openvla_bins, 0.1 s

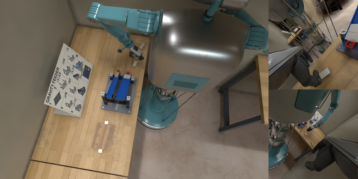R 458 -390 1212, -5 36 93, -100 -2 -4, 21, tips 15 22 125, 15 73 125, 6 43 74. L 12 -234 1374, -7 37 93, -95 -31 5, 19, tips 17 -23 106, 17 -71 108, 6 -43 74. Base. Camera 1282, 5 -36 -93

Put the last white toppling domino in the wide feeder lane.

128 128 128 128 128 128 58 128 128 128 128 128 128 128 128 128 128 131 135 128 129 129 50 128 128 128 128 128 128 128 128 128 128 128 128
